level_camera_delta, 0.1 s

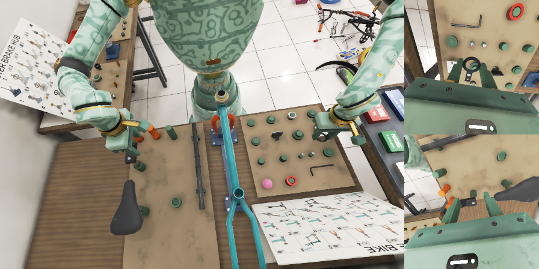R -276 513 226, 0 100 0, 10 0 -99, 54. L 352 653 280, 0 100 -5, -100 1 4, 39. Base. Camera 787, -11 90 43, 99 13 0

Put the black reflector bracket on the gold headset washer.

R500500500 L462463509498498500490 B500500500
